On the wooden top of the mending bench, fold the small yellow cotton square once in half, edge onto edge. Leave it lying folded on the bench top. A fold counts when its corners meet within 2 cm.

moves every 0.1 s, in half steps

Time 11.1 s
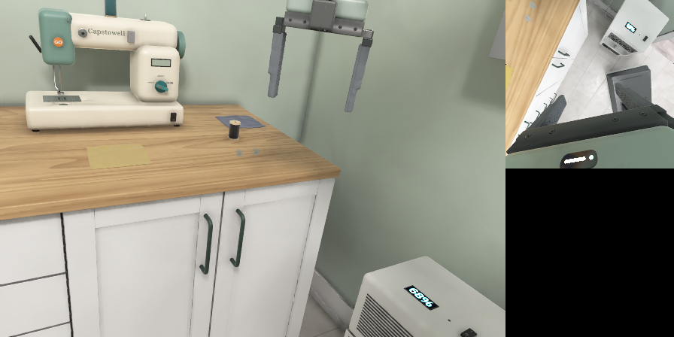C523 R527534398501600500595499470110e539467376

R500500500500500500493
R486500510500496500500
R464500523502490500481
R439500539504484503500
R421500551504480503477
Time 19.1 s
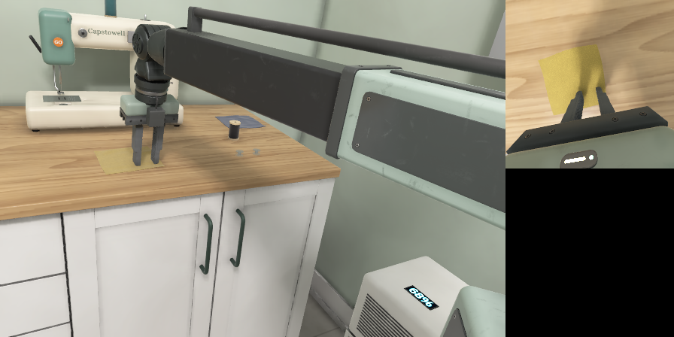C523 R453591450492599513584500555030e472525422

R555502482500482502500
R553502484500482502500
R551502484498482500500
R545502485498484500500
R536502489498488500500
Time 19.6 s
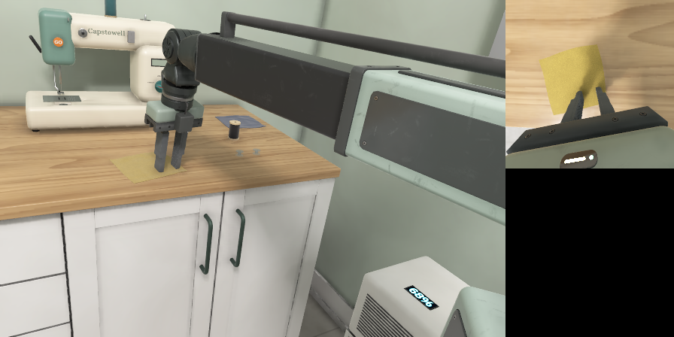C523 R465591445489599512574500567030e486525418

R521502495
hold
R502502500
hold
hold
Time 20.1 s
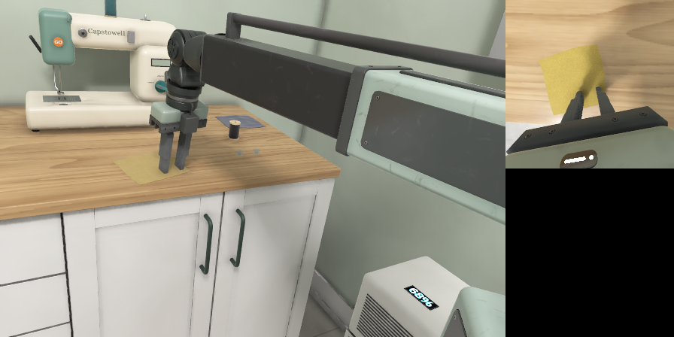C523 R467591445489599512573500568030e488525417

R502494500e502492500
R502482500e502480500
R500476500e502476500
R500482498e500484500
hold
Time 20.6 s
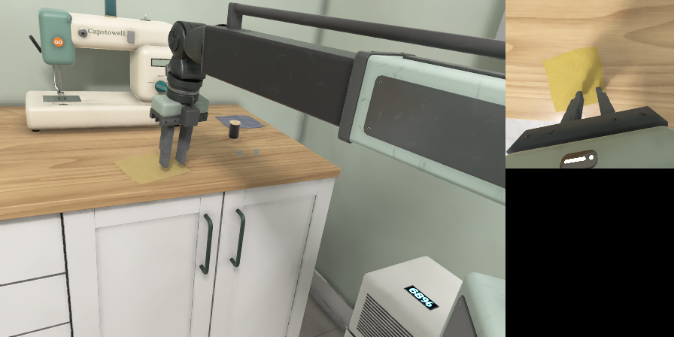C523 R467587445489599511573500568030e489521417

hold
hold
R499502518497498495500
R500504536491496491500
R500504551488494488500
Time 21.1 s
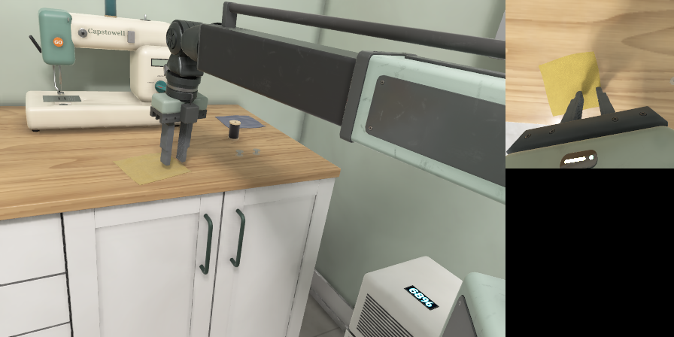C523 R467588450493600507572500570030e487521423

R502502551486494486500
R502500539490496488500
R501500522495498493500
R501500506498500498500
hold
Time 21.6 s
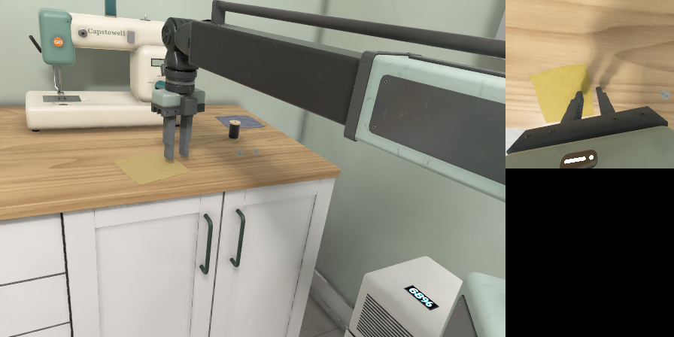C523 R467588457500600500570500571030e481521436

R500500500
hold
hold
hold
R500502500
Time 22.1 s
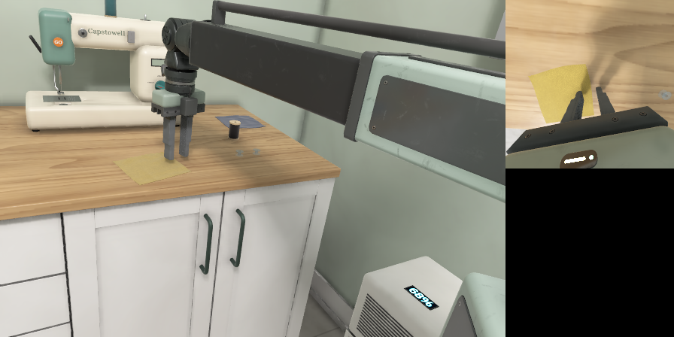C523 R467588457500600500570500571030e481521436

R500504500
R500506500
R500508500
R500508500
R500508500
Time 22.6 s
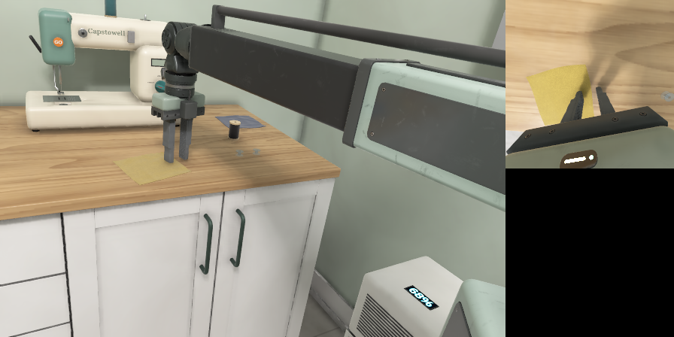C523 R467590457500600500570500571030e481523436

R500506500
R500506500
hold
hold
hold
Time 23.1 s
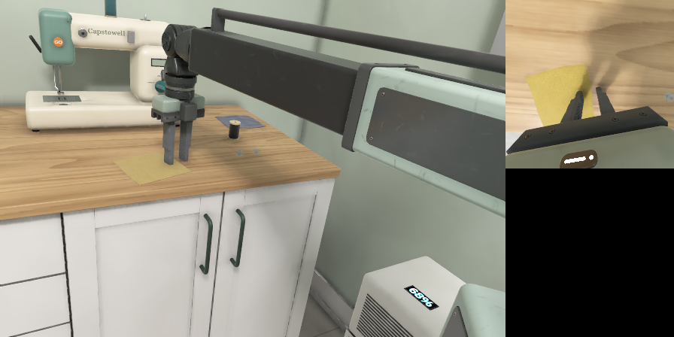C523 R467591457500600500570500571030e481524436

hold
hold
hold
R500502500
hold
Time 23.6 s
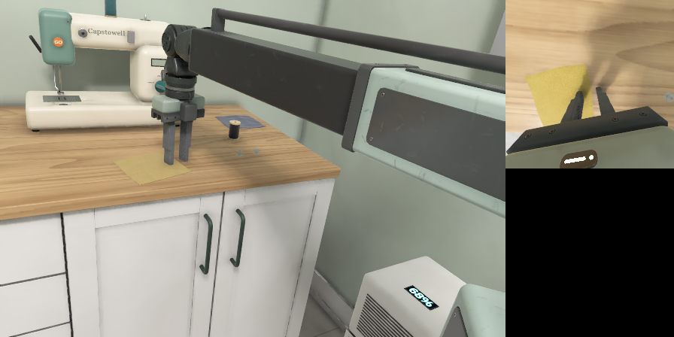C523 R467591457500600500570500571030e481524436

hold
R500500500
hold
R500500500500500500493
hold
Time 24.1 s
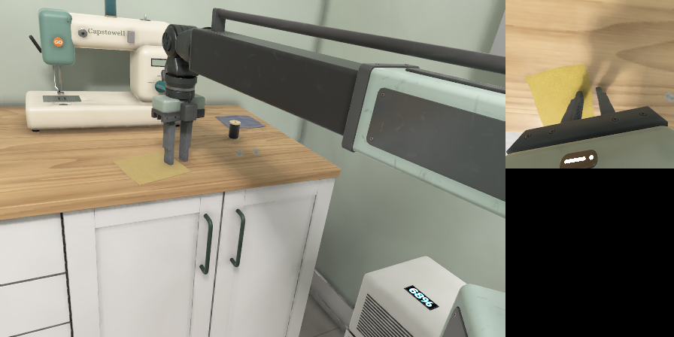C523 R467591457500600500570500571030e482524437

hold
hold
hold
hold
R500500500500500500492
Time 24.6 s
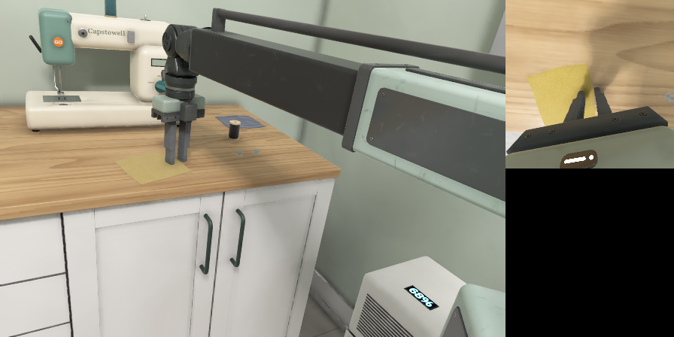C523 R467591457500600500570500571015e482524437

hold
hold
hold
hold
hold
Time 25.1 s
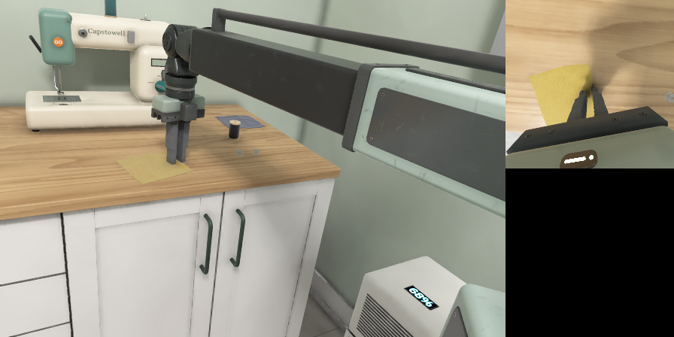C523 R467591457499600500570500571015e482524437

hold
hold
hold
hold
hold
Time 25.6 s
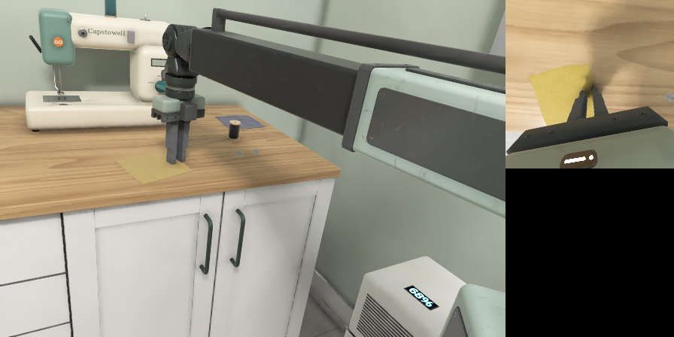C523 R467591457499600500570500571015e482524437

hold
hold
hold
R500500500500500498492
R500500500500500498492
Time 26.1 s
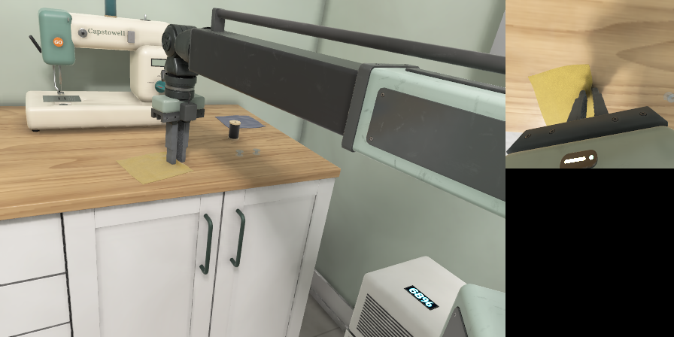C523 R467591457500600500570500571015e481524437

R500500500500500500492
hold
R502500502500500500504
R502500502500500500495
hold
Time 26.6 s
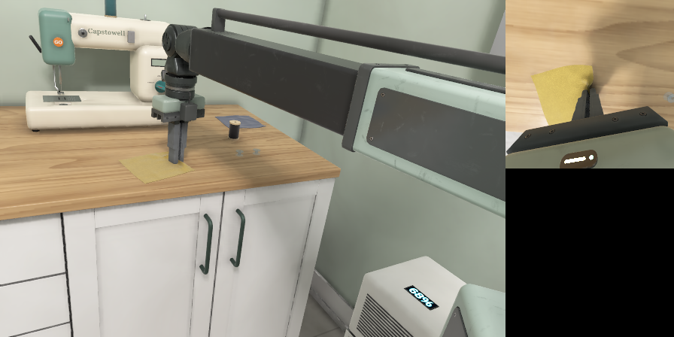C523 R467591457500600500570501571005e481524437

R500500500
hold
hold
hold
R500500500507500493500
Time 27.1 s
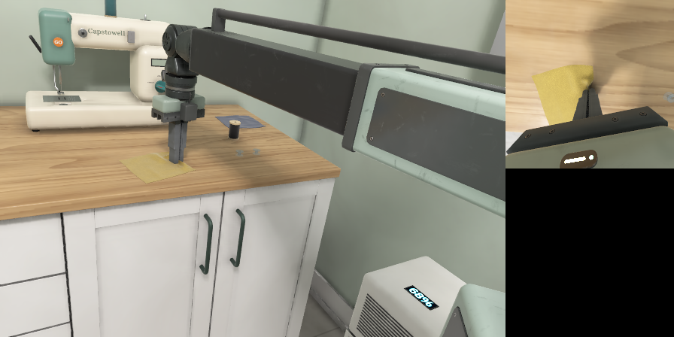C523 R467591457500600500570500571002e481524437

R500500500512500488500
R500496500519500483500
R498492500522500477500
R496488497524500475500
R495482495524500475500
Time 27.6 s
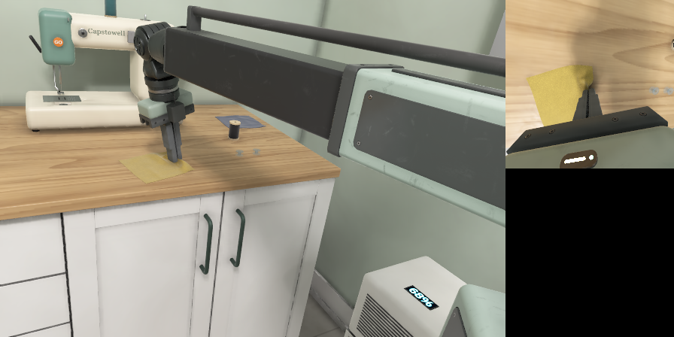C523 R467589457518597518568475569002e472524427

R492476489526500478500
R486472486524500477500
R483470481521500479500
R479470479519500481500
R476472474517500484500
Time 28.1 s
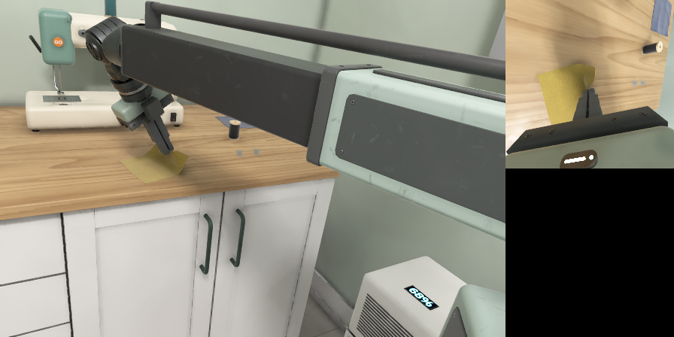C523 R462582452536586536560449561002e457524411

R474476472512500488500
R472484471507500491500
R472492471505500495500
R472498473
R476502474498500500500
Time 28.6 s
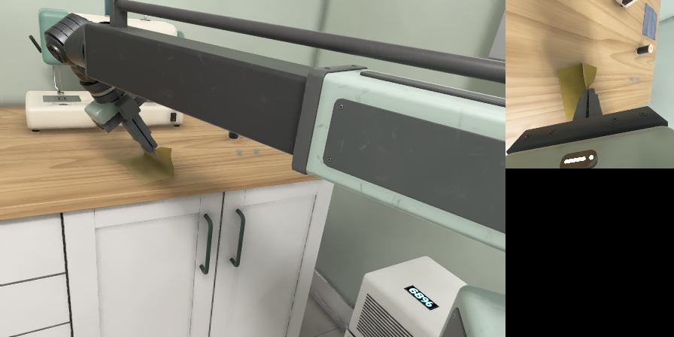C523 R455579444540582541557442558002e447524401

R479504477495500503500
R482504483
R490504488497500504500
R495504493
R498502498
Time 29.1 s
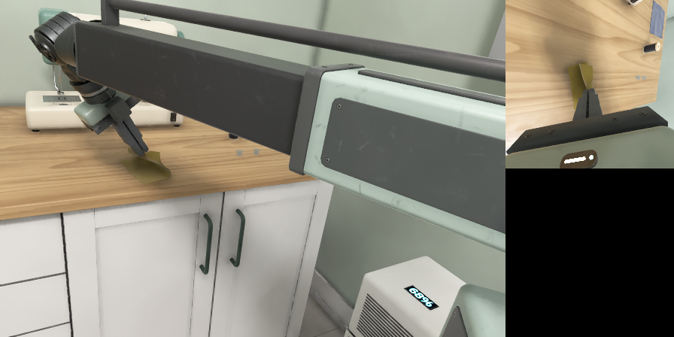C523 R451580441538584539558445560002e445524399

hold
hold
hold
hold
hold
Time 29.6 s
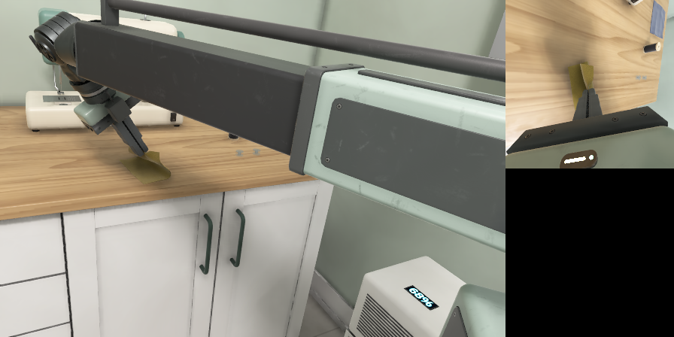C523 R451580441538584539559445560002e445524399

hold
hold
hold
hold
hold
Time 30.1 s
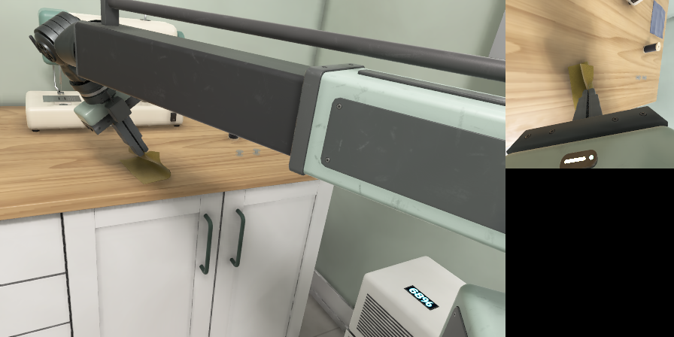C523 R451580441538584539559445560002e445524399

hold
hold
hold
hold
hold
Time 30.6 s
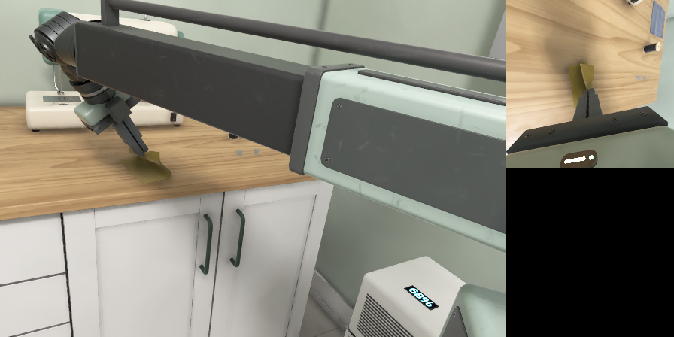C523 R451580441538584539559445560002e445524399

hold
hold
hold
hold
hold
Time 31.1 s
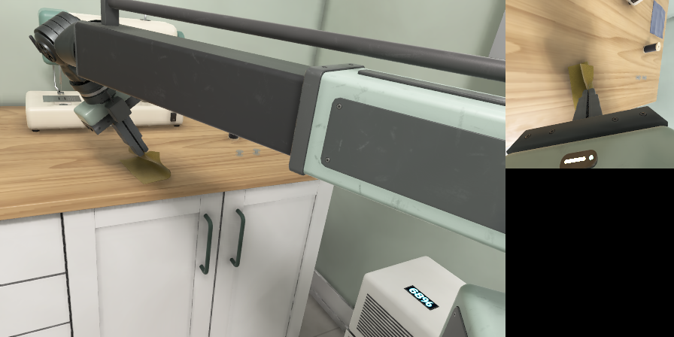C523 R451580441538584539559445560002e445524399

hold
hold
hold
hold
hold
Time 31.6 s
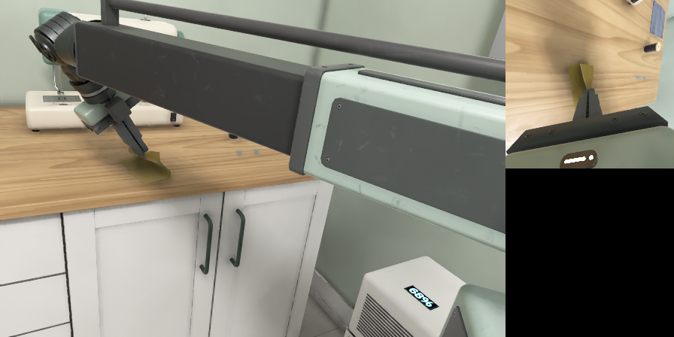C523 R451580441538584539559445560002e445524399

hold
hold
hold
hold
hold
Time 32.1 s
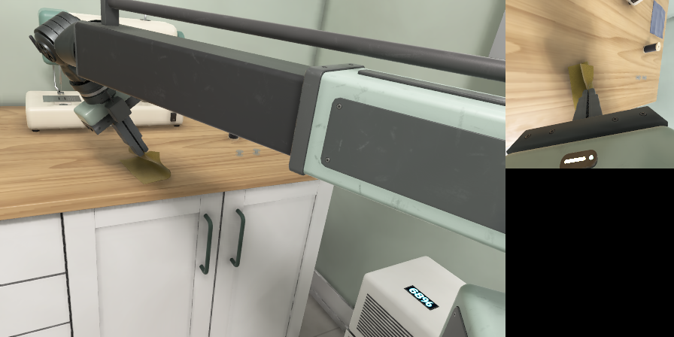C523 R451580441538584539559445560002e445524399

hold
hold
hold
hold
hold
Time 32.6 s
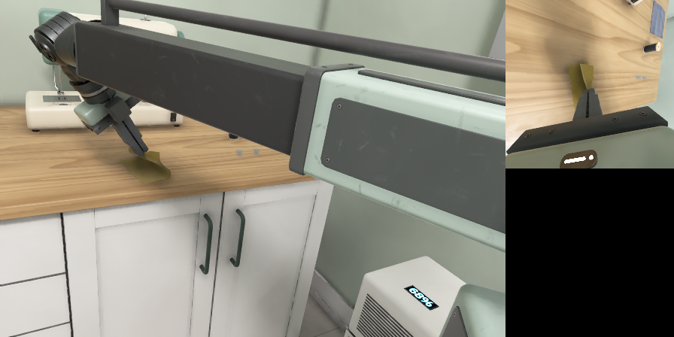C523 R451580441538584539559445560002e445524399

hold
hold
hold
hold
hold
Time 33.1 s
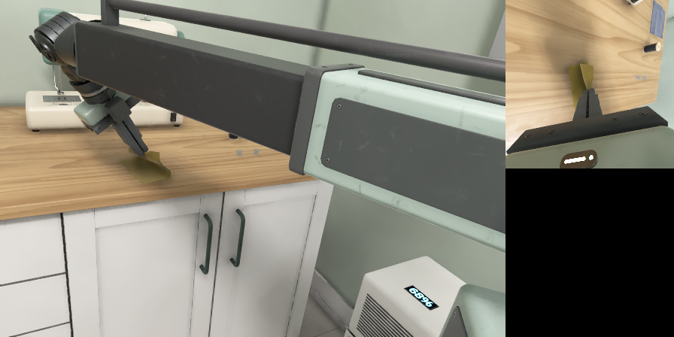C523 R451580441538584539559445560002e445524399

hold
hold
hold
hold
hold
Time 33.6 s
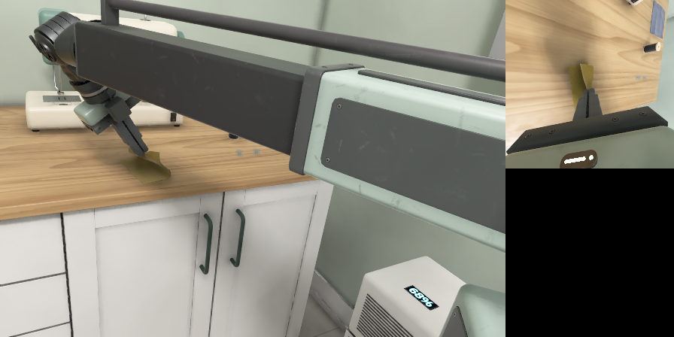C523 R451580441538584539559445560002e445524399

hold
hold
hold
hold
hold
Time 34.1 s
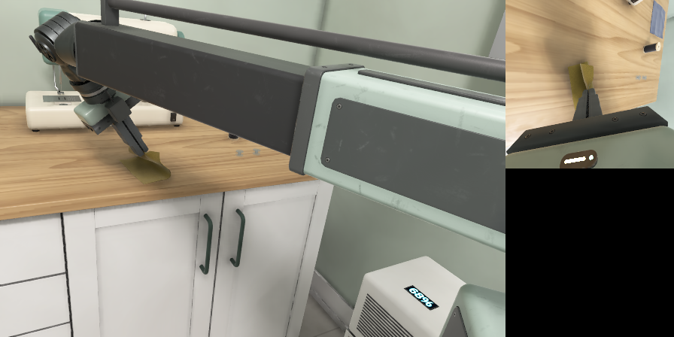C523 R451580441538584539559445560002e445524399

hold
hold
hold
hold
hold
